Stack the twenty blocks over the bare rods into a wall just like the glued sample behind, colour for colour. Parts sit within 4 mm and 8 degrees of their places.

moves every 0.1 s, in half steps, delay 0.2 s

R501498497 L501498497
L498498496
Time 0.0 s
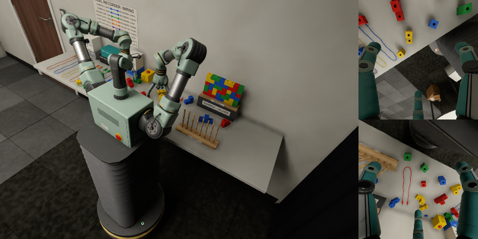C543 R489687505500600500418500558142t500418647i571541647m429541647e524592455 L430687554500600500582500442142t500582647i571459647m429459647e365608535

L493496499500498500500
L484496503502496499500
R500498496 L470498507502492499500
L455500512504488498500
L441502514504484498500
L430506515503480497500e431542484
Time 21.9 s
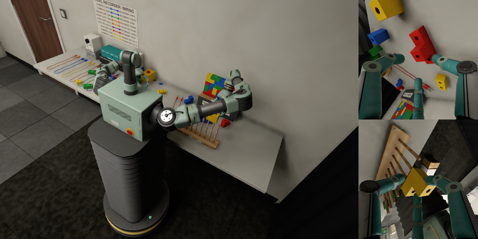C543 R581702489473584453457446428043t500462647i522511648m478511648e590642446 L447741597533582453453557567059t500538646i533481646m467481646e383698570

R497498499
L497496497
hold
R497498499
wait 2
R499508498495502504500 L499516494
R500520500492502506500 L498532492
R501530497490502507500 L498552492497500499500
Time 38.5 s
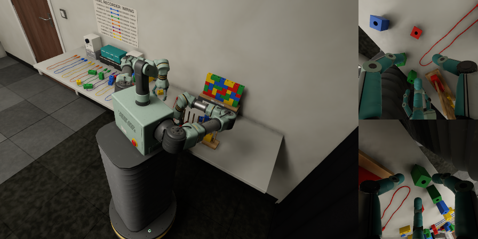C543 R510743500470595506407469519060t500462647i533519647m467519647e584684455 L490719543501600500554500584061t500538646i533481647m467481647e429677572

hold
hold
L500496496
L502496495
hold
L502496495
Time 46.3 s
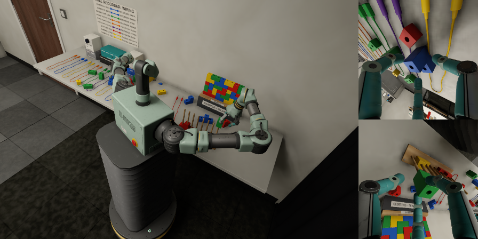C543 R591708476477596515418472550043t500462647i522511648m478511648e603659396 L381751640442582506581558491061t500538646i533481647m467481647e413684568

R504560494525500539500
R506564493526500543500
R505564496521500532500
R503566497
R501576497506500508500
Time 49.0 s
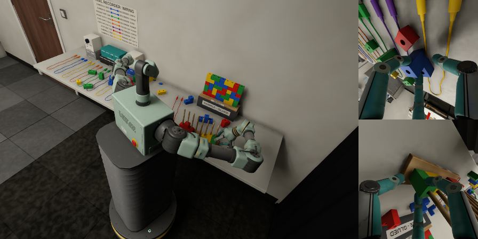C543 R591748476454584529428446543041t500462647i521512647m479512648e602686391 L381753640442581506581558492043t500538646i523490648m477490648e414686568

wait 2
Ri498499499m502499499 L501492497
R500498496i499500500m501500500 L500484496
R502498495t500498500i500501500m500501500 L500466496
R504498494t500497500i501502500m499502500 L500448496
R506498493t500495500i502503499m498503499 L502432495
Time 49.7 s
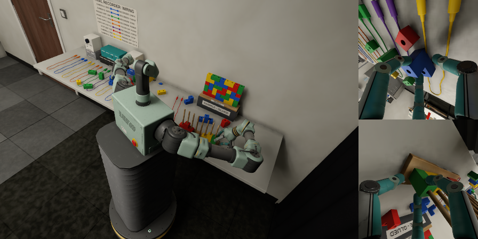C543 R591748476454584529428446543045t500462647i524512648m476512648e602686391 L381752640442582506581558491042t500538646i522490648m477490648e413685568

R506496493t500494500i508506499m492506499 L503420492
R507494492t500497500i510507498m489507498 L513414485500498500500
R509488491t500501500i508505499m492505499 L526412475500494500500
R509480491t500504500i503502499m497502499 L554412455500490500500
R507472492t500506500 L582412434500484500500
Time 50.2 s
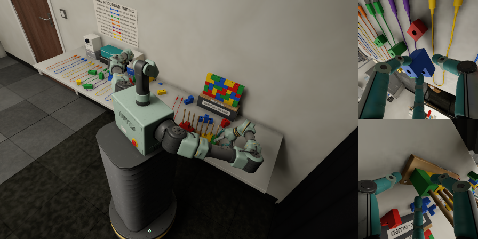C543 R592748475454584529428445543064t500456647i533519647m467519647e602686390 L383738639443582506581558492042t500538646i522490648m477490648e406676566

R506464493 L603416417500480500500
R502460495 L612422409499478498500
R503458497500498500500 L621426404499476498500
R506456495499494498500 L629426398499476498500
R512454492497486495500 L638422394500474500500
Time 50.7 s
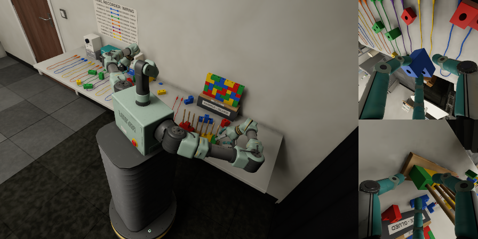C543 R594741474454584529428446543060t500462647i533519646m467519646e602683389 L403722623443582499582557503042t500538646i522490648m477490648e399669563

R523450487496472491500 L646416386498472501500e547412511
R536448483493458485500 L649416383497470499500e563398513
R548446480493444481500 L651420378497470499500e576394511
R553446477494434477500 L651430378498468501500e584404510
R556446474495430474500 L650446376500468500500e589426512
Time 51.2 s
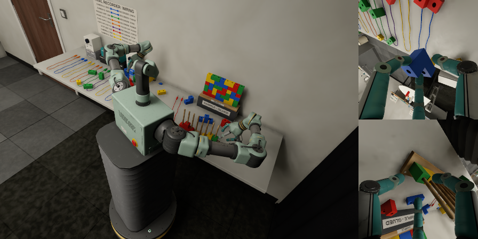C543 R598733472455587518418451530060t500462647i533519646m467519646e603675394 L428709604445583491581556515042t500538646i522490648m477490648e406653565

R558444473496428473500 L652462377500468500500
R557444471498426472500 L654478376499470498500
R559446470500426471500 L654490376497470499500e606500524
R559454470504426472500 L654496376497470499500e609508522
R559462470507426472500 L655498378499470498500e619514520
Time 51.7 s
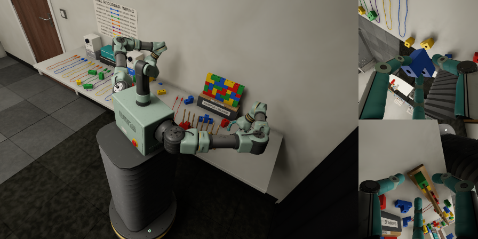C543 R610724467468595498406468489060t500462647i533519646m467519646e603662402 L457702581447583481577556531042t500538646i522490648m477490648e422644567

R559474470510426473500 L657498377499470498500e626516515
R558484469511426475500 L658498374499470498500e629526511
R558490469513426476500 L658500374498470496500e633536507
R556494470516428477500 L658500374498470496500e637546501
R553496471517432479500 L656500375498470496500
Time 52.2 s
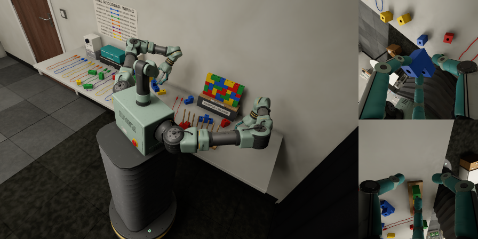C543 R622719461487599492419485444060t500462647i533519646m467519646e602655400 L486702558452583472570556545042t500538646i522490648m477490648e444647570

R546496475517440484500 L656500375498468496500
R535496480512454488500 L656500375497468499500
R525496486509470491500 L656500375497468499500
R512498492505484496500 L656500375497470499500
L656500375498470496500
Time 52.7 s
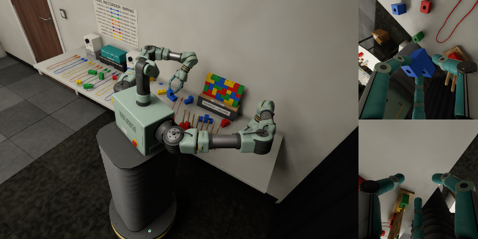C543 R631719457499600499444499417060t500462647i533519646m467519646e602655393 L516702535459584464560555558042t500538646i522490648m477490648e469656567

L654500376498470496500
L651500379498470496500e636536417
L639500387499472498500e629532412
L621500400499476498500
L594500421499480498500
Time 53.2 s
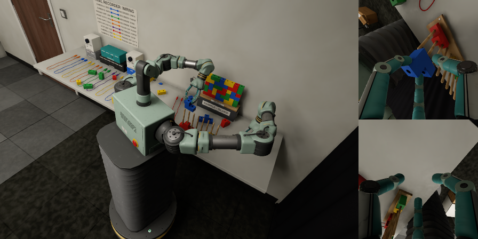C543 R632719457500600500447500415060t500462647i533519646m467519646e602655392 L545703513467584457549554568042t500538646i522490648m477490648e495662554

L563500445
L534500469
hold
hold
L498498496499498498500
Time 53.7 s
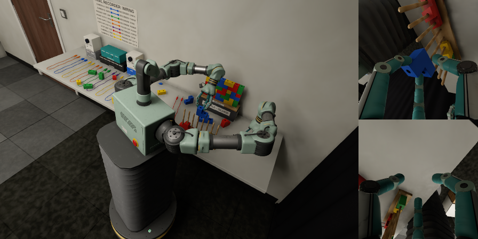C543 R632719457500600500447500415060t500462647i533519646m467519646e602654392 L558703502471584454544554572042t500538646i522490648m477490648e506664545

hold
hold
hold
hold
hold
R496496500 L493498503
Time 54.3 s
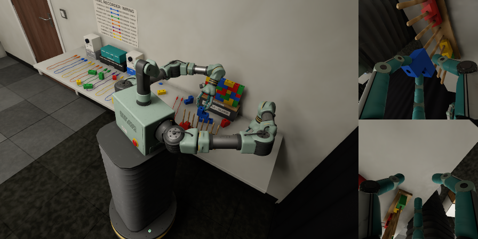C543 R632719457500600500447500415060t500462647i533519646m467519646e602654392 L558703502472584454543554572042t500538646i522490648m477490648e506664544

R494496501 L491498504
hold
L492498502
hold
R496496502
hold
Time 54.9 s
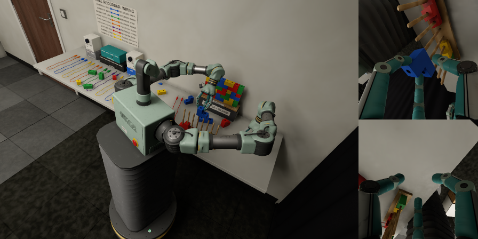C543 R632719457500600500447500415060t500462647i533519646m467519646e602654392 L558703502472584454543554572042t500538646i522490648m477490648e506664545

hold
R496496500 L496504500493500503500
L496512502488500508500
L498522501
L498530501
L496542500
L494556501
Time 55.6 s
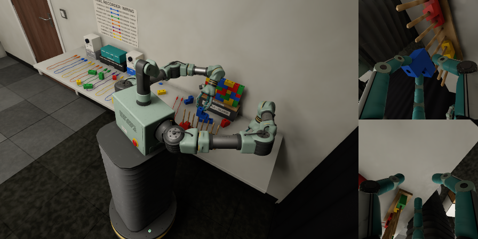C543 R632719457500600500447500415060t500462647i533519646m467519646e602654392 L558706502469581450541559570042t500538646i522490648m477490648e506667545

L494578501
L494596501
L496612500
L496618500
L496620500
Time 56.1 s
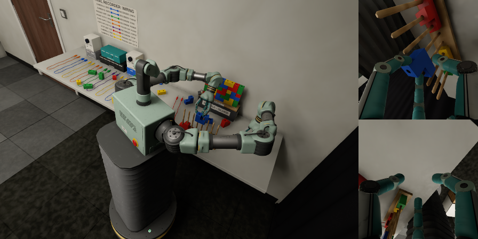C543 R632719457500600500447500415060t500462647i533519646m467519646e602654392 L557723503469581450541559569042t500538646i522490648m477490648e506676545

L495618498
L495606498
L495588498
L497566497
L497544497
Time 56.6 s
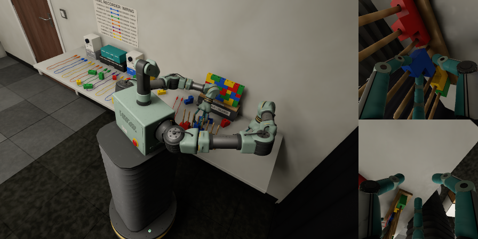C543 R632719457500600500447500415060t500462647i533519646m467519646e602654392 L557742503469581449541559569042t500538646i522490648m477490648e506689542

L498524496
L497510497
Li495499498m506499498
Li492498497m510498497
Li488497495m514498495
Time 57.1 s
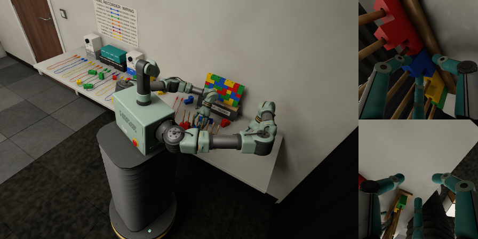C543 R632719457500600500447500415060t500462647i533519646m467519646e602654392 L558748503469581450541559569042t500538646i522490648m477490648e506692541

Li484497494m518498494
Li488502495m513503495
L495496498i495500499m505500499
L496496500t500501500i501500500m499500500
L497496503t500503500i502498500m498499500
L501494506t500504500i503498500m497498500
L502484510t500505500i503497500m496497500
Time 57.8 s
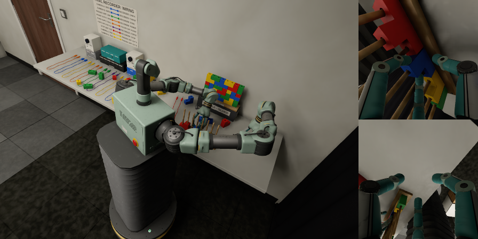C543 R632719457500600500447500415060t500462647i533519646m467519646e602654392 L558749503469581449541559569045t500539646i524490647m476490648e506692541

L503466512i510492500m490492499
L502434510t500500501i508493499m492493499e511464504
L502402508t500497500i505495499e508450507
L501370506t500494500m498498500
L497350503i500499500m500499500
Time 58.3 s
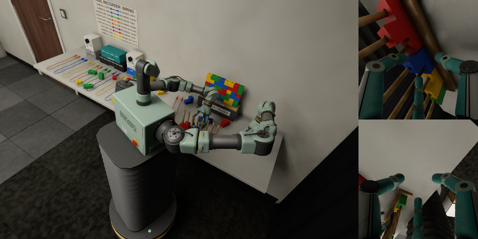C543 R632719457500600500447500415060t500462647i533519646m467519646e602655392 L559743504469581450541559569062t500543647i533483647m467482647e507687542

L496356500
L494376496
L493412494
L493444494
L492472493
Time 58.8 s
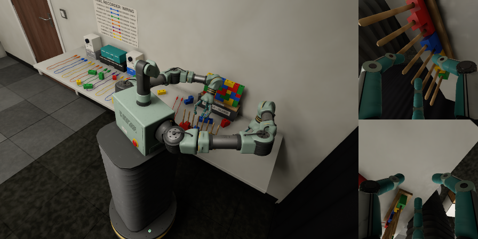C543 R632719457500600500447500415060t500462647i533519646m467519646e602654392 L559718505470581450541559570060t500538647i533481646m467481647e507673544

L492486493
L490494492
L490496492
L490498492
L492498493
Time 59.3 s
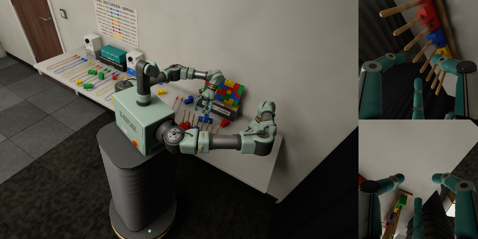C543 R632719457500600500447500415060t500462647i533519646m467519646e602654392 L559713504469581450541559569060t500538647i533481646m467481647e506671544

L493498494
L493498494
hold
hold
hold
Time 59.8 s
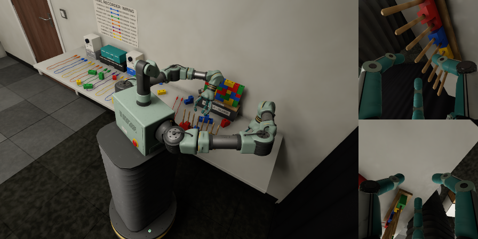C543 R632719457500600500447500415060t500462647i533519646m467519646e602654392 L558713502469581450541559569060t500538647i533481646m467481647e506672545

hold
B500502502
B500508506
B500517513
B500527520
B500537527
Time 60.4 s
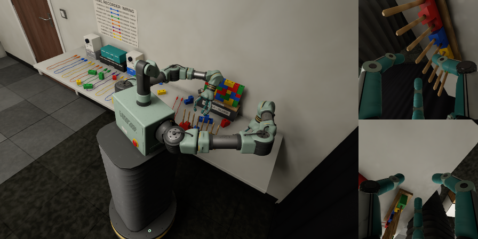C543 R631719459500600501448500415060t500462647i533519646m467519646e600654397 L556713504470581450540559570060t500538647i533481646m467481647e502672548

B500546534
B499553540
B499559544
B499564548
B498568551
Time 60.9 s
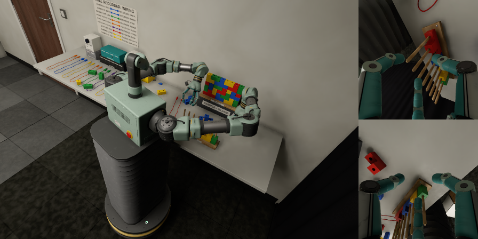C543 R611719495500600500458500409060t500462647i533519646m467519646e587654431 L532714531476581446532559574060t500538647i533481646m467481647e470672569

B497571554
B498573555
B498574556
B498573555
B498570553
